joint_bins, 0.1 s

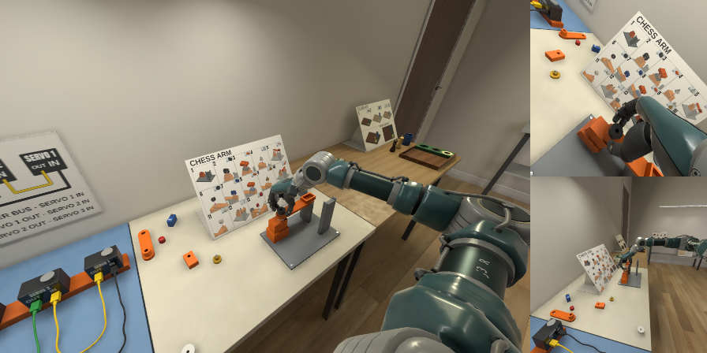R joints 110 101 -110 108 85 -54 1, 442 -460 909, -1 -2 -100, 99 12 -1, 33, tips 15 23 125, 24 71 126, 6 70 125, -10 40 65, -22 40 58. Torso joints 628. Base. Head -44 33. Camera 115 -68 1370, 60 -58 -54, -70 -72 0

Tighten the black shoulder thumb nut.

128 122 127 114 157 120 79 88 128 128 128 128 128 128 128 128 128 128 128 128 128 128 128 128 128 128 128 128 128
